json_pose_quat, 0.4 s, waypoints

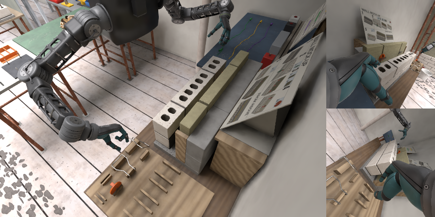R 473 -442 964, 52 10 -85, -18 98 0, 20, tips 15 22 124, 15 71 125, 6 43 74, -10 40 66. L 323 370 1040, -13 -70 -70, -96 27 -9, 96, tips 15 12 123, 21 -106 124, 4 -106 125, -13 -107 122. Base. Camera 905 -542 1672, -50 39 -78, 67 74 -6
{"right": {"position": [0.473, -0.442, 0.964], "rotation": [0.274, -0.087, 0.958, 0.027], "gripper": 0.020, "thumb": [0.015, 0.022, 0.124], "index": [0.015, 0.071, 0.125], "middle": [0.006, 0.043, 0.074], "ring": [-0.010, 0.040, 0.066]}, "left": {"position": [0.323, 0.370, 1.040], "rotation": [0.282, 0.542, -0.747, 0.264], "gripper": 0.096, "thumb": [0.015, 0.012, 0.123], "index": [0.021, -0.106, 0.124], "middle": [0.004, -0.106, 0.125], "ring": [-0.013, -0.107, 0.122]}, "base": [0.000, 0.000, 0.000]}

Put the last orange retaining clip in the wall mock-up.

{"right": {"position": [0.455, -0.567, 0.859], "rotation": [0.344, -0.081, 0.935, 0.031], "gripper": 0.019, "thumb": [0.015, 0.023, 0.124]}}
